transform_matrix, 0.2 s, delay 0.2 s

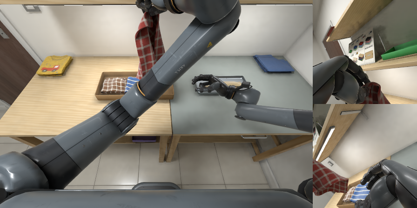R 560 -192 193, -10 98 -15, 100 10 0, 35, tips 17 21 124, 26 73 125, 6 73 125, -13 40 67. L 570 15 497, 57 22 -79, -51 -66 -55, 0, tips 15 -43 121, 25 -59 125, 6 -59 125, -14 -42 57. Base. Head 0 54. Camera 122 -1 652, 58 0 -81, 0 -100 0
right matrix: -0.012 0.995 -0.095 0.560 0.152 0.096 0.984 -0.192 0.988 -0.003 -0.152 0.193; gripper: 0.035; thumb: 0.017 0.021 0.124; index: 0.026 0.073 0.125; middle: 0.006 0.073 0.125; ring: -0.013 0.040 0.067
left matrix: 0.643 -0.512 0.570 0.570 -0.721 -0.656 0.223 0.015 0.260 -0.554 -0.791 0.497; gripper: 0.000; thumb: 0.015 -0.043 0.121; index: 0.025 -0.059 0.125; middle: 0.006 -0.059 0.125; ring: -0.014 -0.042 0.057
base: 0.000 0.000 0.000
head: -0.001 0.949

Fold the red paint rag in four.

right matrix: -0.005 0.993 -0.115 0.585 0.093 0.115 0.989 -0.152 0.996 -0.005 -0.093 0.174; gripper: 0.037; thumb: 0.017 0.019 0.124; index: 0.026 0.074 0.125; middle: 0.006 0.074 0.125; ring: -0.013 0.040 0.066
left matrix: 0.643 -0.512 0.569 0.571 -0.720 -0.657 0.223 0.015 0.260 -0.553 -0.791 0.497; thumb: 0.022 -0.071 0.106; index: 0.023 -0.041 0.117; middle: 0.006 -0.041 0.115; ring: -0.013 -0.042 0.057
